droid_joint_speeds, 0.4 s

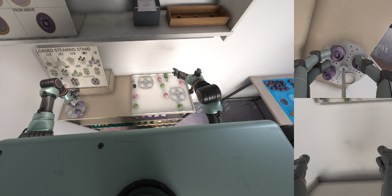R joints -18 19 140 3 -56 -73, 500 -269 1199, 91 0 -42, 0 100 0, 126, tips 0 -75 146, 12 74 147, -12 74 147. L joints 11 38 74 36 -89 12, 458 511 961, 0 2 -100, -93 -36 -1, 46, tips 0 32 146, 12 -31 146, -12 -30 146. Torso joints 918. Base. Camera 114 -3 1658, 43 -3 -90, -7 -100 0

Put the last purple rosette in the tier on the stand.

[0.00, 0.00, 0.00, 0.00, 0.00, 0.00, 0.00, 0.000, 0.000, 0.000, 0.000, 0.000, 0.000, 0.000, 0.000, 0.000, -0.22, -0.06, 0.45, -0.09, -0.13, -0.39, 0.63, 0.000, 0.000, 0.000, 0.000, 0.000, 0.000, 0.000, 0.000, 0.000, 0.000, 0.000, 0.000, 0.000]
